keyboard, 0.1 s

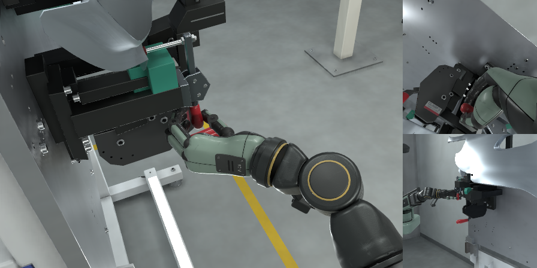R -50 407 483, -32 0 95, -95 0 -32, 17, tips 14 28 125, 21 58 125, 4 62 125, -12 59 121. Camera 1701, -6 67 74, 100 9 0

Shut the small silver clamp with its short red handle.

> a1 r1 s1 x13 thumb 0 1 -1
